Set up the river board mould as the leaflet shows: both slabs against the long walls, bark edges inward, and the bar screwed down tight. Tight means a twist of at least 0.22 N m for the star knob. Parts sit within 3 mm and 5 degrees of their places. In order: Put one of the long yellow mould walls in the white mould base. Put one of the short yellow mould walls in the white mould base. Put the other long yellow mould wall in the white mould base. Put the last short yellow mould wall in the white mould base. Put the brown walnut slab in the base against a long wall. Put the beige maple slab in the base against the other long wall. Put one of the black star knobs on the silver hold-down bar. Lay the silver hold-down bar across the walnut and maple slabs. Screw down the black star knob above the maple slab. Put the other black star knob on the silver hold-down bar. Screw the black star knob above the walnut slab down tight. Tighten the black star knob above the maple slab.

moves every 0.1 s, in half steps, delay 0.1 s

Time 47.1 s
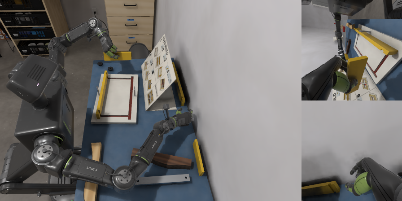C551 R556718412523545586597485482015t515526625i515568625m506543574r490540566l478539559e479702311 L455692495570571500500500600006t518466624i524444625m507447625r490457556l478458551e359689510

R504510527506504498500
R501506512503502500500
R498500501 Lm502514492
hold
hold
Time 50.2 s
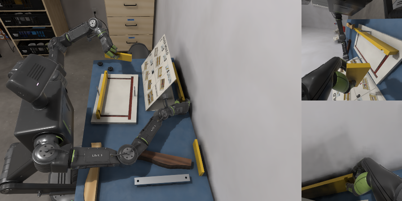C551 R558727436525543587597484480015t515526625i515568625m506543574r490540566l478539559e479710337 L455692495571571500500500600005t512466624i524447625m508444626r490457556l478458551e359689510

hold
Rt500507500i500496500 Lt506469486m496517491
hold
Ri500496500
Rt500505500i500495500 Lt507469486i496514493m499518490
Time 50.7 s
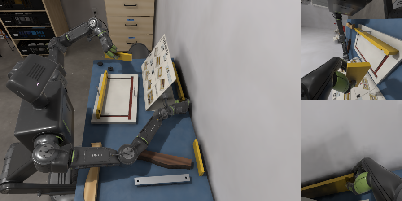C551 R558727436525543587597484480008t515531625i516565625m506543574r490540566l478539559e479710337 L455692495571571500500500600006t513466624i524447625m506444626r490457556l478458551e359689510

Rt500505500
Rt500501500i500495500
Rt500503499i500497499
Rt501510497i502491497m500500498r500500499l501500499
Rt502517494i503486495m500500497r500500497l501500497
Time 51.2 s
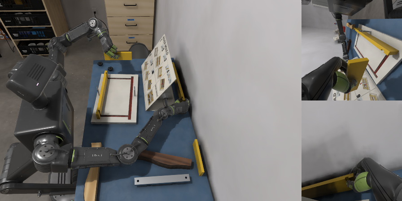C551 R558727436525543587597484479004t515533625i515561626m506543574r490540566l478539559e479710337 L455692495571571500500500600006t515466624i523445625m504446625r490457556l478458551e359689510

Rt502518493i503484494
Rm500500497r500500497
Rt501516494i502484494m500500497r500500497l501500498
Rm500500497l501501498
Rm500500497r500500497l500500498
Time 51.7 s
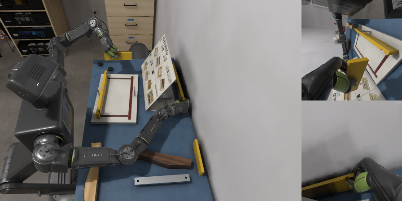C551 R558727436525543587597485479001t515536624i516560625m506544570r490540562l479539556e479710337 L455692495571571500500500600006t515466624i523445625m504446625r490457556l478458551e359689510

Rm500500497r500500497l500500498
Lt503468485i497516492
Rm500500497r500501498l500501498
R499496491 Lt502473488i498514493m501514492
R499496478 Lt502476491i500513495m501512494
